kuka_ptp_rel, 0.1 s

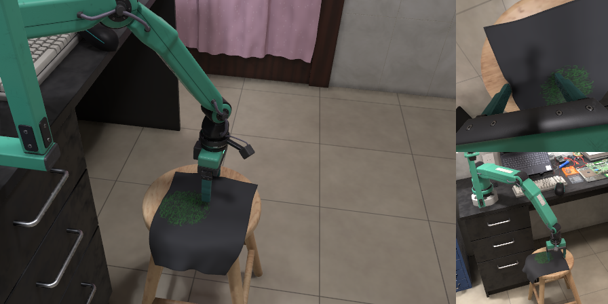R joints 51 86 63 35 43, 337 -415 474, -3 4 -100, -100 7 3, 90. Camera -514 -565 1260, 78 10 -62, 15 -99 3

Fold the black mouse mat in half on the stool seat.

PTP_REL {A1 -0.75, A2 1.10, A3 -1.94, A4 0.05, A5 0.77}
